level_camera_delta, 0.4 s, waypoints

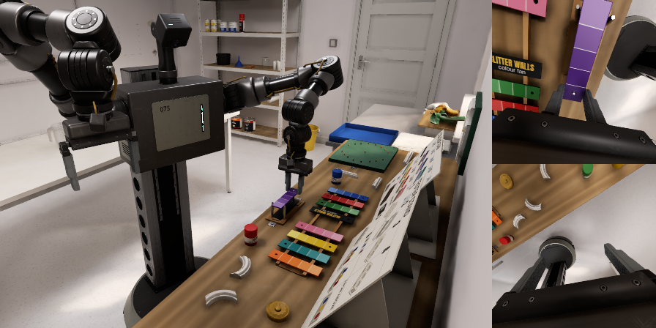R -285 288 610, 0 100 0, -77 0 -63, 110. L 172 558 1059, 0 100 0, -84 0 55, 35. Base. Camera 622, 0 40 92, 100 0 0

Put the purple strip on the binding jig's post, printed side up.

L498518500500500500486 B500500500
